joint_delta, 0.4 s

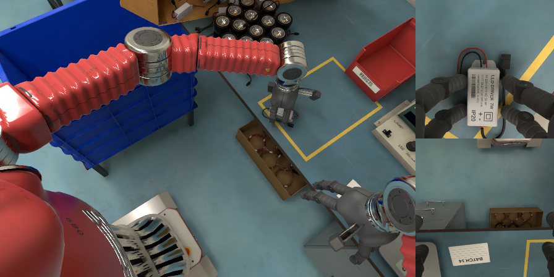R joints 99 41 -80 101 95 -101 -29, 516 -191 723, 0 0 -100, 0 100 0, 126, tips 18 -74 147, 18 74 147, -18 74 147, -18 -74 147. L joints 80 16 -77 54 -104 76 -109, 693 104 525, 12 -16 -98, -82 -57 0, 35, tips 18 25 147, 18 -26 147, -18 -26 147, -18 26 147. Torso joints 362. Camera 258 -73 1285, 23 28 -93, 83 -56 4

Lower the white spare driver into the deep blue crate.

L500500500500500500500480t500498499i500503500m500503500r500492500
